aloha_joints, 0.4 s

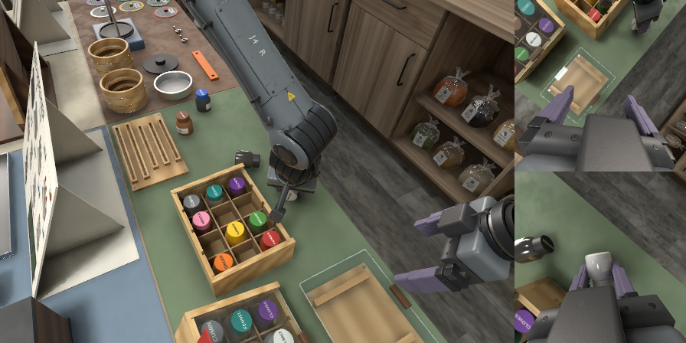R joints 54 -9 -126 53 -58 9 -28, 261 5 827, -41 -5 -91, -11 99 0, 42. L joints 30 40 -42 78 -80 -16 1, 430 229 969, -11 -41 -91, -97 25 0, 94. Torso joints 654. Base. Camera 711 61 1415, -61 -19 -77, -31 95 1
[0.529, 0.691, -0.726, 1.370, -1.400, -0.278, 0.022, 1.00, 0.951, -0.149, -2.197, 0.916, -1.016, 0.166, -0.494, 0.45, 0.654, 0.000, 0.000, 0.000]

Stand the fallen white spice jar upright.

[0.529, 0.691, -0.726, 1.371, -1.400, -0.278, 0.022, 1.00, 1.009, -0.069, -2.173, 1.172, -0.974, -0.060, -0.393, 0.34, 0.654, 0.000, 0.000, 0.000]
